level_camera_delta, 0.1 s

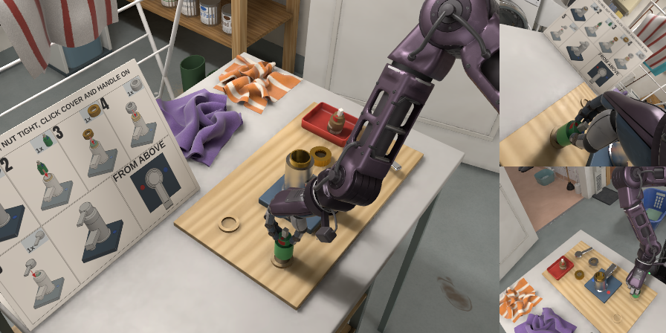R 70 738 566, 0 100 0, -88 0 48, 17, tips 13 23 104, 20 53 105, 5 53 105, -8 34 54, -18 33 48. Base. Camera 1683, 1 71 71, 100 -1 0

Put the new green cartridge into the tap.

R504466519500500500484t501519494i499490497m500491496r500500498l501500498 B500500500
